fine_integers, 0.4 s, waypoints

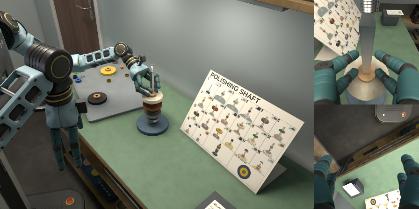R 339 -333 353, 0 0 -100, 0 100 0, 112, tips 19 -66 131, 19 66 131, -19 66 131, -19 -66 131. L 619 82 200, 45 -74 -50, -86 -52 0, 25, tips 19 21 131, 19 -20 131, -19 -23 132, -19 23 132. Base. Camera 453 -816 812, 16 78 -60, 98 -20 0
33856,-33264,35258,0,-31402,-12,11170,1859,-6585,13116,1857,6570,13121,-1857,6570,13121,-1857,-6570,13121,61880,8186,19973,20539,-11623,11929,2486,1858,2076,13140,1857,-2030,13120,-1857,-2271,13156,-1857,2267,13156,0,0,0

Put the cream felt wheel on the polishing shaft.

33885,-33267,35245,1,-31395,7,11170,1859,-6583,13116,1857,6567,13123,-1857,6567,13122,-1857,-6567,13122,61884,8144,19922,20565,-11625,11903,8734,1858,5797,13388,1857,-5734,13357,-1857,-5739,13326,-1857,5749,13321,-15,11,-1
